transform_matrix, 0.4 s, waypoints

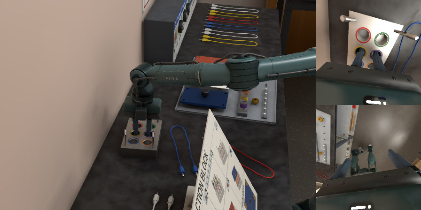R 383 -165 327, 0 0 -100, 0 -100 0, 110. L 273 747 33, 0 1 -100, -45 -89 -1, 27. Base. Camera -883 1143 889, 79 -31 -52, -35 -94 2
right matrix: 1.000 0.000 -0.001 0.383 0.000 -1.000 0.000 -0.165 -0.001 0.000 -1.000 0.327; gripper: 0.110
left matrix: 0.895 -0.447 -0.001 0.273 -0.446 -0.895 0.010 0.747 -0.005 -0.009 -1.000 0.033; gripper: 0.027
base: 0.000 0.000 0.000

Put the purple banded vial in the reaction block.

right matrix: 1.000 0.000 0.000 0.382 0.000 -1.000 0.000 -0.165 0.000 0.000 -1.000 0.327
left matrix: 0.895 -0.446 -0.007 0.264 -0.446 -0.895 0.007 0.733 -0.010 -0.003 -1.000 0.034; gripper: 0.018
